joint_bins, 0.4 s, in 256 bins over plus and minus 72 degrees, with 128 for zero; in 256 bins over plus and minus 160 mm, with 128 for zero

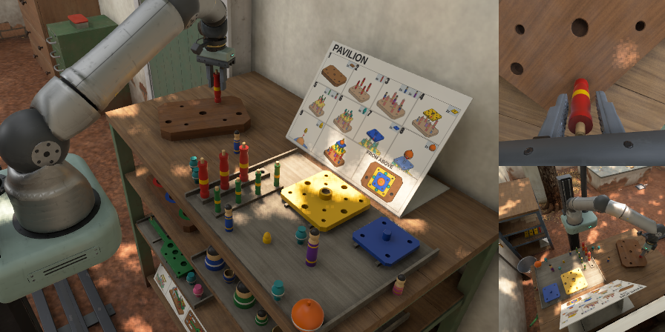R joints -9 60 42 67 -40 67 -157, 607 334 953, 0 0 -100, -47 88 0, 33. Torso joints 571. Base. Camera -2 -743 1533, 46 67 -59, 83 -56 0

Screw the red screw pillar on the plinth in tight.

128 128 128 128 128 128 129 54 128 128 128 128
